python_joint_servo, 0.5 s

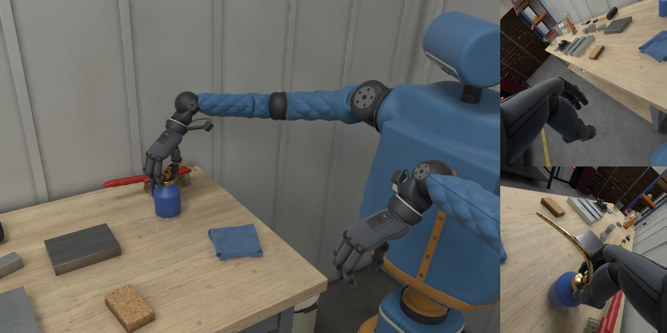R joints 34 71 -19 79 84 -65 -22, 517 -555 115, 0 0 -100, 96 28 0, 31, tips 16 21 123, 26 69 125, 6 69 125, -14 63 121. L joints 97 34 -91 138 -124 87 -91, 380 60 173, 0 0 -100, -96 29 0, 45, tips 17 -16 124, 26 -77 125, 6 -77 125, -15 -77 121. Torso joints 413. Camera 951 518 742, -50 -74 -45, -84 54 3
right.servo_j([0.597, 1.232, -0.332, 1.385, 1.475, -1.132, -0.390])
right.gripper.move(0.031)
right.move_thumb(0.016, 0.021, 0.123)
right.move_index(0.026, 0.069, 0.125)
right.move_middle(0.006, 0.069, 0.125)
right.move_ring(-0.014, 0.063, 0.121)
left.servo_j([1.691, 0.588, -1.586, 2.406, -2.168, 1.516, -1.594])
left.gripper.move(0.045)
left.move_thumb(0.017, -0.016, 0.124)
left.move_index(0.026, -0.077, 0.125)
left.move_middle(0.006, -0.077, 0.125)
left.move_ring(-0.015, -0.077, 0.121)
torso.move(0.413)

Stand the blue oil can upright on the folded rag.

right.servo_j([0.533, 1.352, -0.292, 1.680, 1.470, -1.135, -0.123])
right.gripper.move(0.016)
right.move_thumb(0.021, 0.054, 0.112)
right.move_index(0.024, 0.049, 0.118)
right.move_middle(0.006, 0.059, 0.121)
right.move_ring(-0.014, 0.062, 0.121)
left.servo_j([1.691, 0.589, -1.586, 2.408, -2.168, 1.516, -1.593])
left.move_index(0.026, -0.076, 0.125)
left.move_middle(0.006, -0.078, 0.125)
